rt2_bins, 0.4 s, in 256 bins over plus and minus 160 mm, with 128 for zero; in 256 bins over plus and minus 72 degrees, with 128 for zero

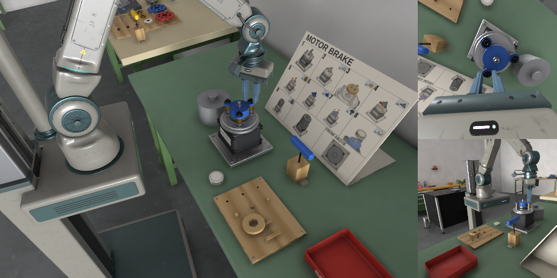R 538 14 180, -1 0 -100, -68 73 1, 21. Base. Camera 247 -672 737, 15 70 -70, 95 -29 -8

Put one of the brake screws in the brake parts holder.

0 128 128 129 128 128 130 255 128 128 128
